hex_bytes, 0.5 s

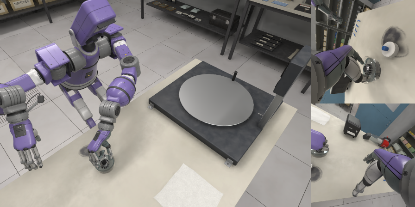R -421 680 395, 0 100 0, 36 0 -93, 96, tips 15 -12 123, 21 106 124, 4 106 125, -13 107 122. L -201 790 416, 31 84 -45, 75 7 66, 26, tips 15 -19 124, 15 -75 125, 6 -44 74, -10 -40 66. Camera 830, 1 72 69, 100 -2 0

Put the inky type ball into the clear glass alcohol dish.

8018008008008008000008008008008008008008008008008008008006B491F3DD800800800BE07FC7E1800802816800800800800800800800
